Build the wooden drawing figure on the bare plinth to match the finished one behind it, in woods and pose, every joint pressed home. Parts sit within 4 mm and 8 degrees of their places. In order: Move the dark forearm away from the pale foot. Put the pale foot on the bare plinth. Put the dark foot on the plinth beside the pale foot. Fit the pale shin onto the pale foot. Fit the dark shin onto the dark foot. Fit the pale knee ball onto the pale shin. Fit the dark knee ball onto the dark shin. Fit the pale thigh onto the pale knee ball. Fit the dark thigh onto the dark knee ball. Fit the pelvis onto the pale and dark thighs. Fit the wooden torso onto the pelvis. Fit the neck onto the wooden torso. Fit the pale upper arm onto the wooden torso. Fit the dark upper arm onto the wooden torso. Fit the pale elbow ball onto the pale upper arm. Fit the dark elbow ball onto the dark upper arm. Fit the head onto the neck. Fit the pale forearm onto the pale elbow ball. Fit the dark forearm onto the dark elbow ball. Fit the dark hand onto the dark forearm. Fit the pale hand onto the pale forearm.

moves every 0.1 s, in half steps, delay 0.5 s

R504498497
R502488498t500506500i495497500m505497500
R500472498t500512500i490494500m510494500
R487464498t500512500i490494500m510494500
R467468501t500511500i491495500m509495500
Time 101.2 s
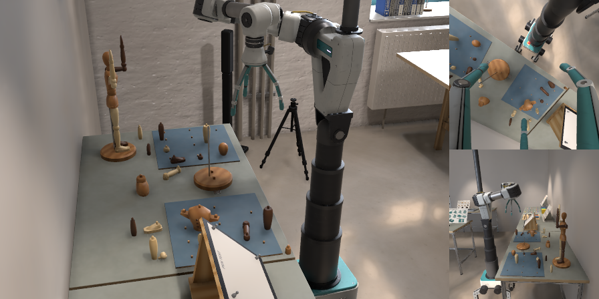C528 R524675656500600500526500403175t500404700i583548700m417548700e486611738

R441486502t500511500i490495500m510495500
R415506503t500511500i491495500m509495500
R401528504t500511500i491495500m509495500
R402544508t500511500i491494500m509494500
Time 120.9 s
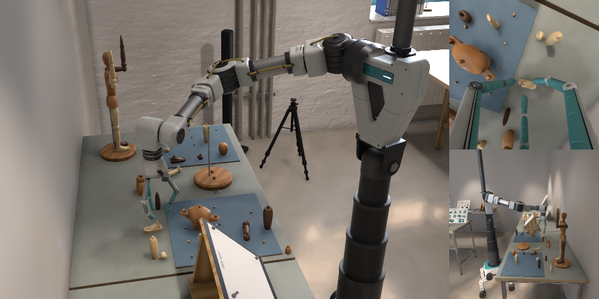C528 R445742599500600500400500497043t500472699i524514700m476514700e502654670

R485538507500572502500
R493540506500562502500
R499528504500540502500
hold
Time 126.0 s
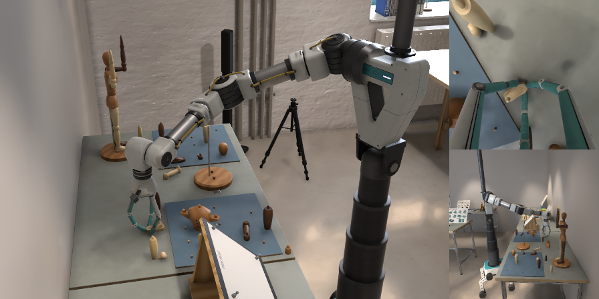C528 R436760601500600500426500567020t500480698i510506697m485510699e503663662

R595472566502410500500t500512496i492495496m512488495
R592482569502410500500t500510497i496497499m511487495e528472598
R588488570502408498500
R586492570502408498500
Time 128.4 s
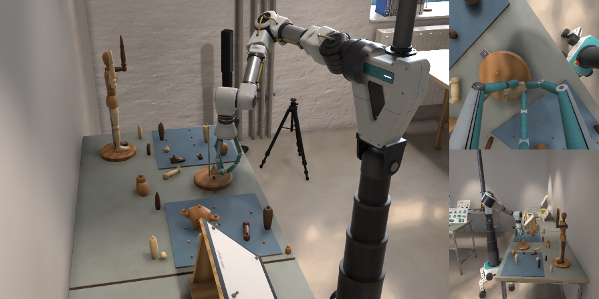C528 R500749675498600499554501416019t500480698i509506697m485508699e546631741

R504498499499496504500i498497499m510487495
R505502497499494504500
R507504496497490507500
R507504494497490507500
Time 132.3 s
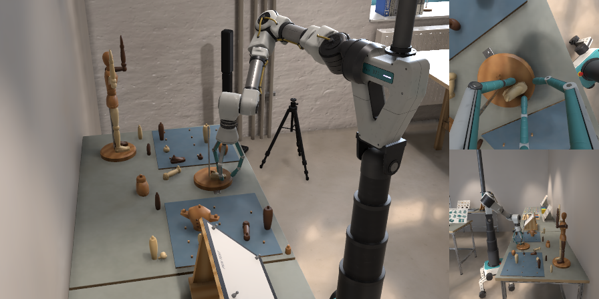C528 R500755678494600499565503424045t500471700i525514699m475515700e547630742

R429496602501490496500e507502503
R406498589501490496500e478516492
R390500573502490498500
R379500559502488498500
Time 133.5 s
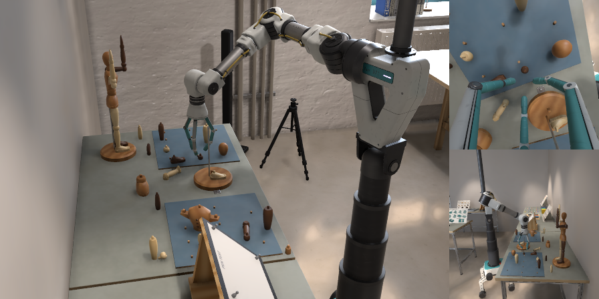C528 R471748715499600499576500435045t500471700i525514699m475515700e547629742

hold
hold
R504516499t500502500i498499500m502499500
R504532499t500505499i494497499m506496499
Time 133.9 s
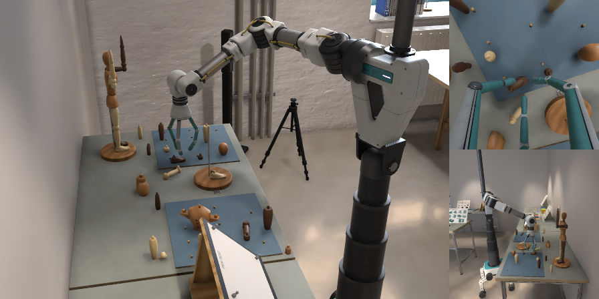C528 R457750718501600499578499437045t500471700i525514699m475515700e538635736

R504542499t500502500i498499500m501499500
R502540498
R504532499
R504526499500500502500t500499500i501501500
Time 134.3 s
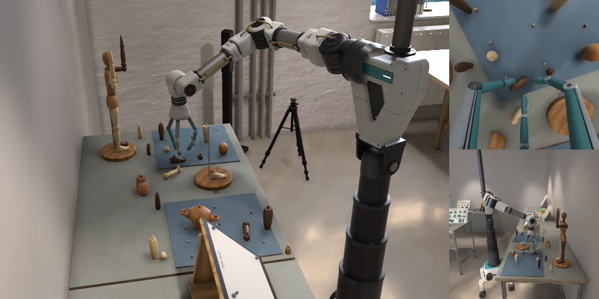C528 R456750718500600500578500437045t500471700i525514699m475515700e538636736

R504514499
hold
hold
hold
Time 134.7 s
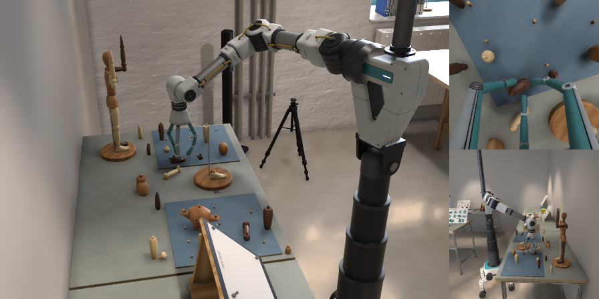C528 R456757718500600500578500437039t500474700i522513699m477513699e536638734

Rt500503500i498499500m502499500
Rt500505500i496498500m504498500
Rt500505500i496498500m504498500
Rt500505500i496498500m504498500
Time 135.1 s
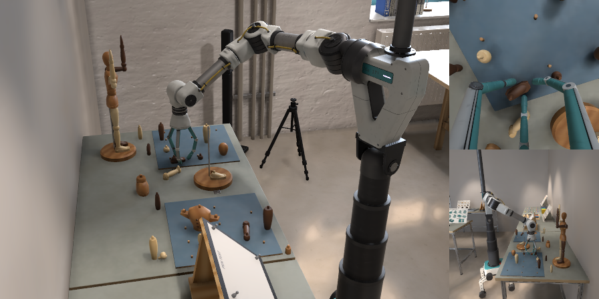C528 R456760718500600500578500437041t500473700i523514699m477513700e535639733

Rt500505500i496498500m504497500
Rt500506500i496498500m504497500
Rt500500499i496498500m500499500
Rt500503499i498498500m504497499
Rt500508497i493495497m509494496
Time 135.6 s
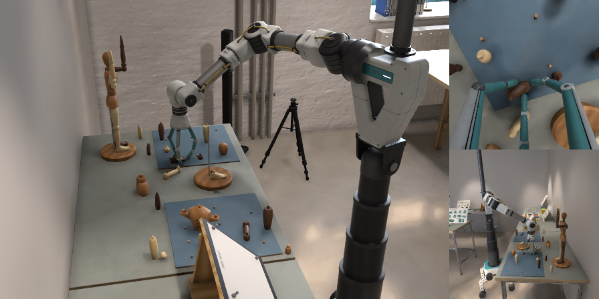C528 R456760718500600500578500437032t500478700i520512699m480511699e535639733

Rt500512497i489493496m515491495
Rt500513496i487493495m516490494
Rm515490495
Rt500511497
Rt500507498i492496497m510492496
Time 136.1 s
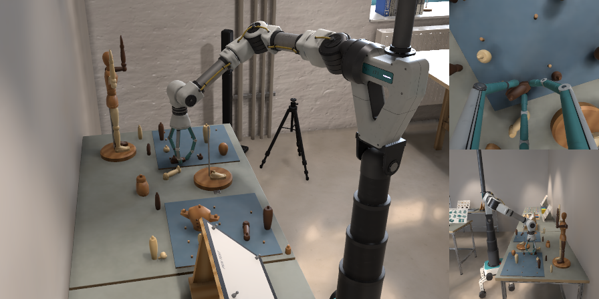C528 R456760718500600500578500437027t500480700i516510700m481511700e535639733

Rm510491496
hold
Rt500508498
R506486499
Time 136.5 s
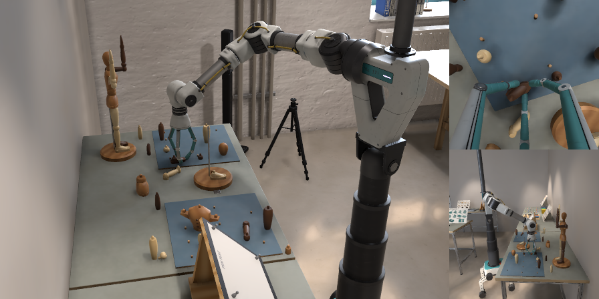C528 R456760718500600500578500437025t500482699i515509699m483511699e535639733

R508464498
R520446496500502500500
R540438494500504500500
R567444488500506500500
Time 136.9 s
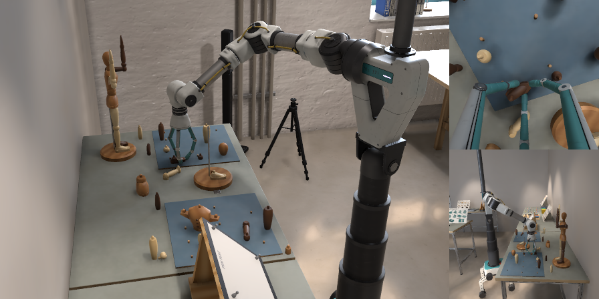C528 R456760718500600500578500437025t500481699i515509699m482511699e535639733

R594456481500508500500
R615470473500510500500
R623482465500512500500e564462536
R624492456498512500500
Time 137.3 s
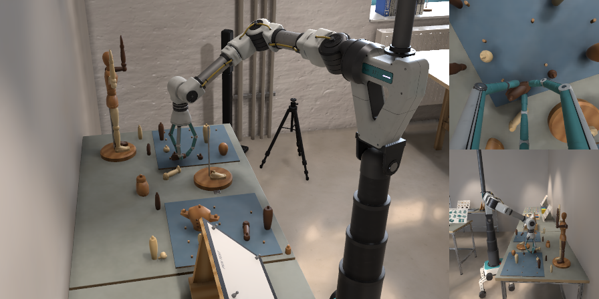C528 R458755718500600500577500437025t500481699i515509699m482511699e537637735

R619498445498510500500
R607504435498510500500
R588506423500510500500
R561508418500510498500
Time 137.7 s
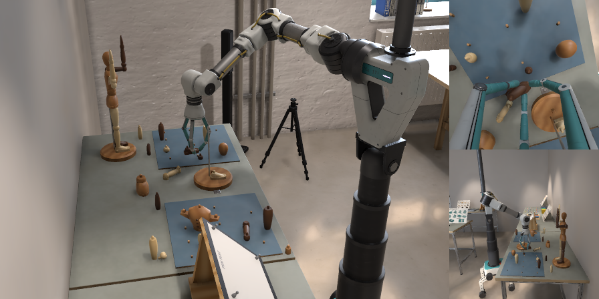C528 R473748714499600501574501433025t500481699i515509699m482511699e547629742

R528508417
R504512430498504498500
R490516451
R490516471498502500500
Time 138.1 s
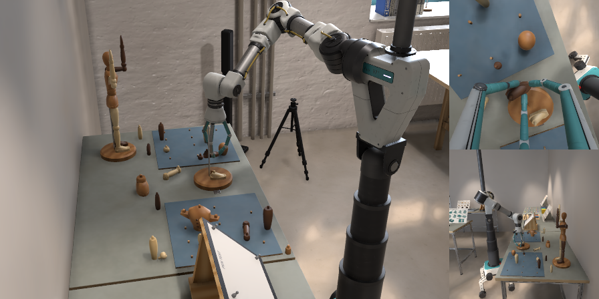C528 R492748705498600501570502428025t500481699i515509699m482511699e557623746

Ri493497498m510491496
hold
hold
hold
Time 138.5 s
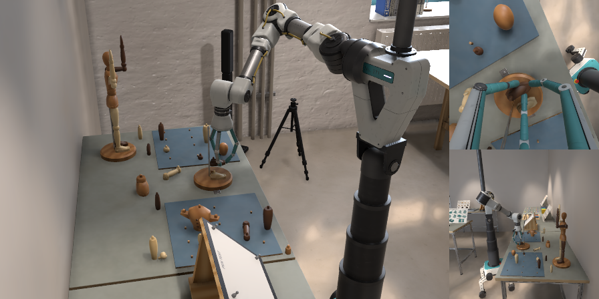C528 R497751691499600500567501425025t500481699i515509699m482511699e552626744

R504500499i492496498m512491496
R504504499502496502500t500509498
R504506499502494502500m512490495
R502504498i492495497
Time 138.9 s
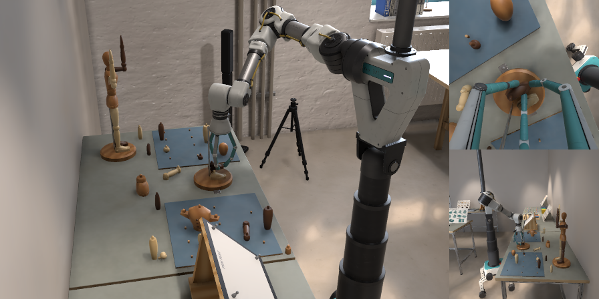C528 R496752689499600500566501425025t500481699i515510699m482510699e550627744

R502504498m513490495
R502506500t499510497i491495497
R504508499
R504508499
Rt499511497m514489495
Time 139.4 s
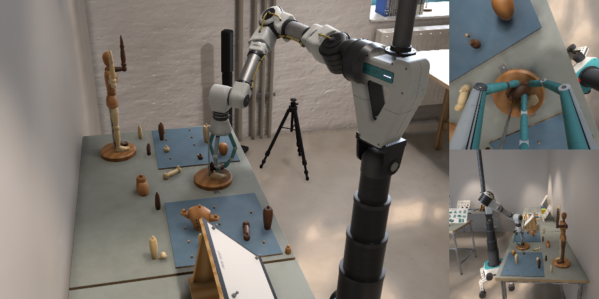C528 R496753689498600501568502426025t500481699i515510699m482510699e550627743

R502502500
Ri490494497
hold
Ri490494496
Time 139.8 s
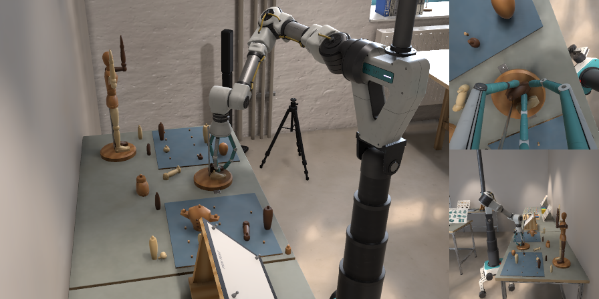C528 R496755689498600501568502427025t500481699i515509699m482510699e549628743

Rt499512496
Rt500509497i492496497m511492496
Rt500503499i497499499m504497499
Rt500499500i501500500m499500500
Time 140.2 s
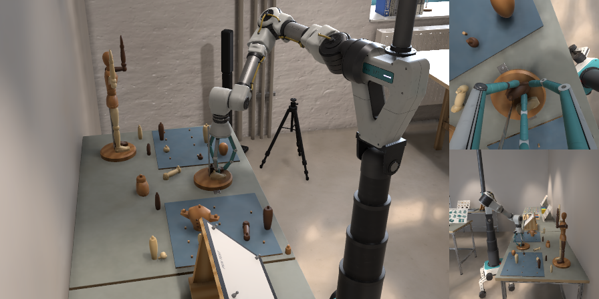C528 R496755689498600501568502427025t500481699i515509699m482510699e549628743

Rt500498500i501500500m499500500
Rt500498500i502501500m499501500
Rt500498500i502501500m498501500
Rt500495500i506503500m495502499
Rt500493500i507504500m495503499
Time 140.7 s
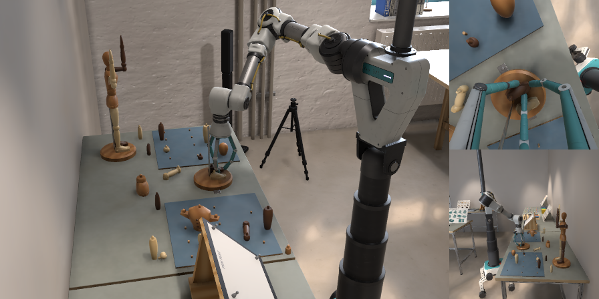C528 R496755689498600501568502427026t500481699i515509699m482511700e549628743

Rt500495500m497502500
hold
hold
hold
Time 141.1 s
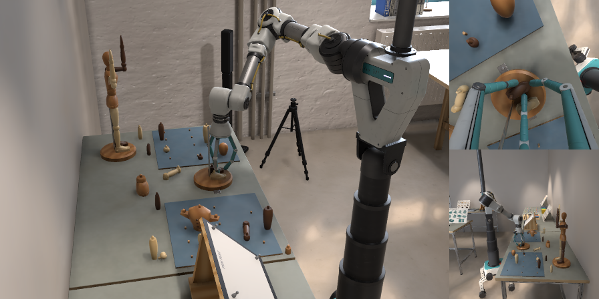C528 R496755689498600501568502427032t500478699i518511699m479512700e549628743

Ri500500501
hold
R504492499
R504472499
R505448497
R510424488500504500500
R517410472500510500500e532482516
R526410446500514500500e520494510
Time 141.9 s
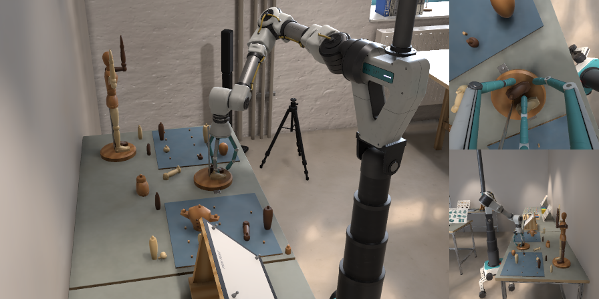C528 R496755690498600501568502427044t500472699i524514700m475515699e549628743

R531420420500518498500
R530438396500520498500
R520456380500522498500
R509470372500522498500
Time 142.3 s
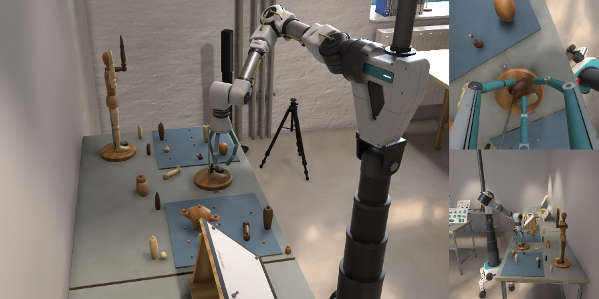C528 R496746689498600501567502426044t500472699i524514700m475515699e553625745

R498478368500522498500
R489486367500524500500
R479490368500524500500
R471492369498526500500
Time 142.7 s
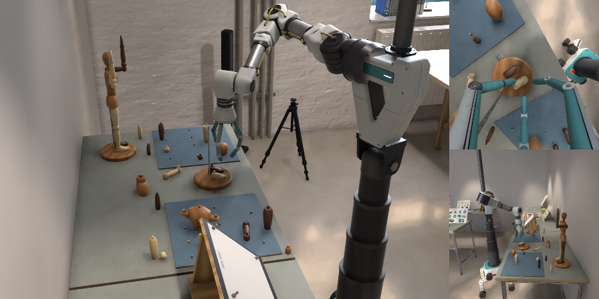C528 R500735677498600500560502420044t500472699i524514700m475515699e552626744

R464494373498526500500e416546407
R458496374498526500500e421538402
R452498377500526500500
R447498378500526500500
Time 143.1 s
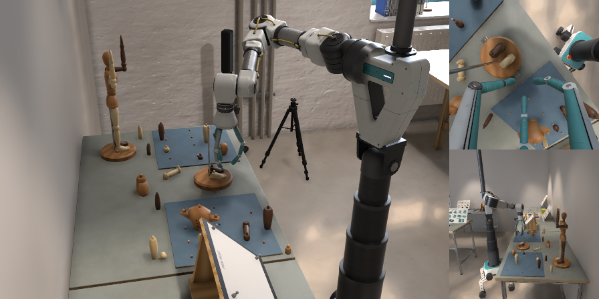C528 R499730652499600501547501412044t500472699i524514700m475515699e533638732

R443500381500526500500
R440500384498524500500
R436502386498524500500
R432502387498524502500
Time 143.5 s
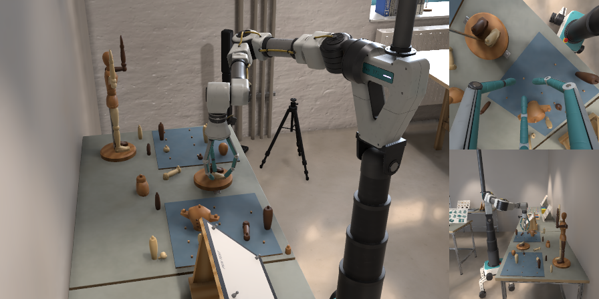C528 R493730633499600500535501406044t500472699i524514700m475515699e521644719

R428502388498524502500e466512384
R425502391498524502500
R423504393498524502500
R422508398500522502500
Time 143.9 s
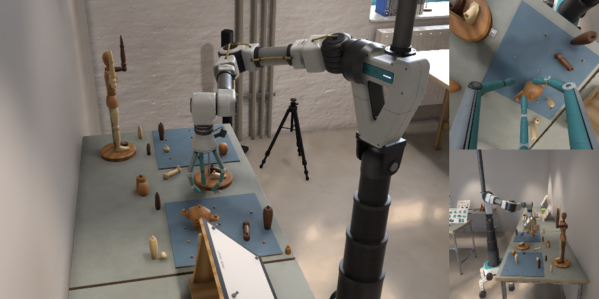C528 R483730612500600501520501402044t500472699i524514700m475515699e509650699

R420512400500522502500
R422516406498520502500
R425518413498518502500
R440524435498514502500
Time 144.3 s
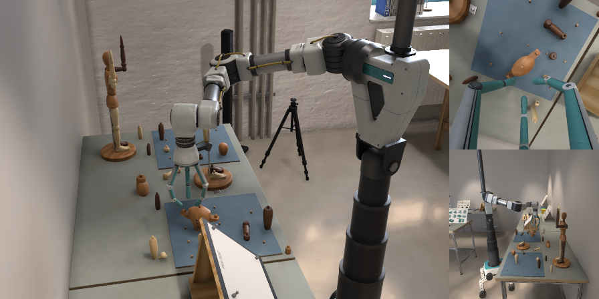C528 R468731591501600500504500400044t500472699i524514700m475515699e502653673

R458526455499510504500
R477520478
R492510491
hold
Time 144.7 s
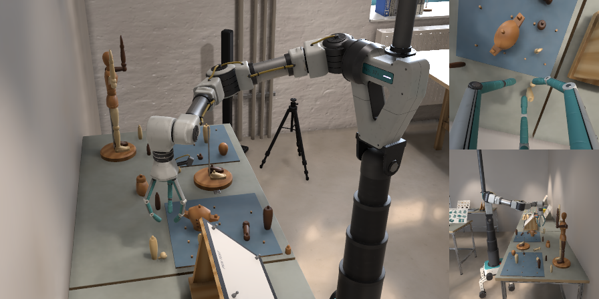C528 R455734576501600501492501400044t500472699i524514700m475515699e501654655

hold
R504498499500500500500
hold
hold
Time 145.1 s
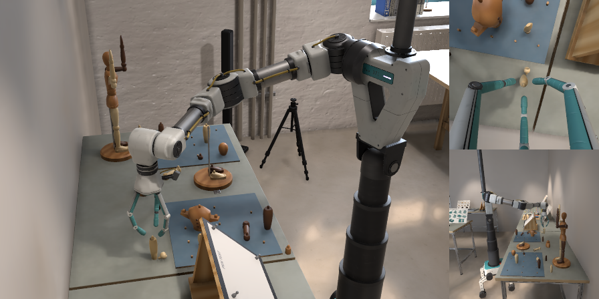C528 R446738566500600500485500401044t500472699i524514700m475515699e503656639

hold
R502514502t500505500i496497500m504497500
R502532502e506510489
R502544502t500501500i498498499m502499500
